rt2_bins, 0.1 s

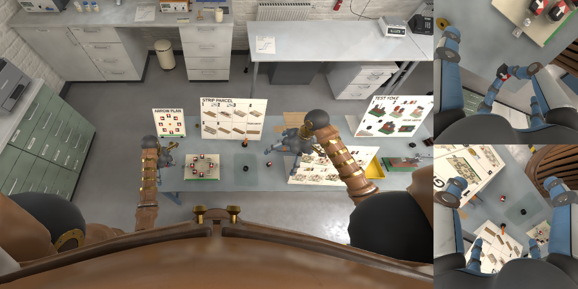R 461 -365 296, 0 0 -100, 0 100 0, 195, tips 0 -110 179, 109 0 179, 0 109 179, -109 0 179. L 466 307 108, 0 0 -100, -18 -98 0, 18, tips 0 19 177, 122 0 175, 0 -19 178, -118 0 177. Base. Head 0 63. Camera 97 -2 1105, 45 0 -89, 0 -100 0

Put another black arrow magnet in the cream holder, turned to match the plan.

0 128 128 128 128 128 128 0 128 128 128 128 128 128 128 128 128 128 128 128 127 117 128 128 128 113 251 128 128 128 128 128 128 128 128 128 128 128 128 128 128 128 128 128
